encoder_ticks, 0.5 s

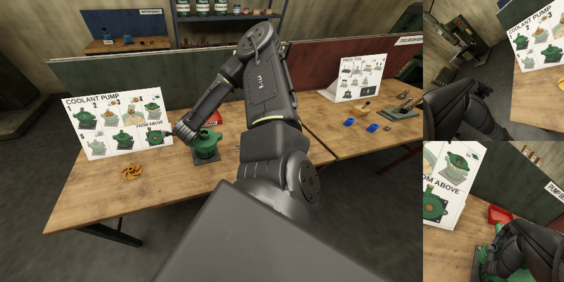R joints -47 124 14 130 43 -72 150, 435 -371 122, 19 1 -98, 44 -90 7, 8, tips 14 25 91, 15 54 92, 5 36 62, -8 33 55, -18 32 50. L joints 104 37 -90 105 68 -81 69, 559 102 305, 0 0 -100, -100 0 0, 81, tips 13 10 103, 18 -89 104, 3 -90 105, -11 -90 102, -24 -88 86. Torso joints 750. Base. Head -56 48. Camera 98 -66 599, 38 -56 -74, -83 -56 0
1509,3458,2208,3529,2536,1231,3757,8,14,25,91,15,54,92,5,36,62,-8,33,55,-18,32,50,3229,2474,1020,3242,2824,1126,2836,81,13,10,103,18,-89,104,3,-90,105,-11,-90,102,-24,-88,86,750,0,0,2048,1415,2589

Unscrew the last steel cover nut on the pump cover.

1511,3456,2204,3529,2528,1237,3749,0,15,32,88,17,45,88,5,36,59,-8,33,53,-18,32,48,3228,2474,1020,3241,2824,1127,2835,81,13,10,103,18,-89,104,3,-90,105,-11,-90,102,-24,-88,86,750,0,0,2048,1417,2589
